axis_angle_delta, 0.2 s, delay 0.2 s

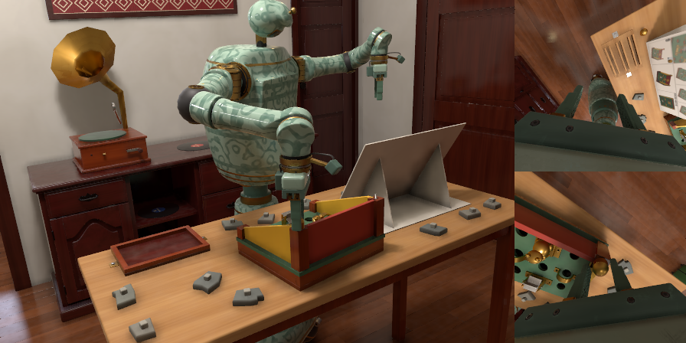R 460 -569 166, -1 0 -100, 30 -95 0, 35. L 390 322 323, 0 0 -100, 37 -93 0, 62. Base. Camera 858 -1378 555, -50 82 -29, 86 50 -6

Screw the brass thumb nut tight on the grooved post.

right position: 0.0 0.1 0.0; rotation: 0.01 0.01 1.00 52.6
left position: 0.0 0.0 0.0
base: 0.0 0.0 0.0
